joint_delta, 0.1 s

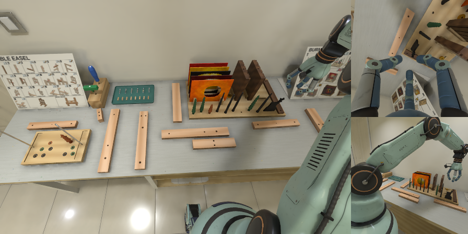R joints 30 43 61 3 70 -36, 548 -310 243, 0 0 -100, 100 10 0, 36, tips 0 -26 147, 22 13 147, -22 13 147. Torso joints 302. Base. Camera 40 213 742, 54 3 -84, 5 -100 0

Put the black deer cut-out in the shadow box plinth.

R499503499500498501499t500500500i500500500m500500500
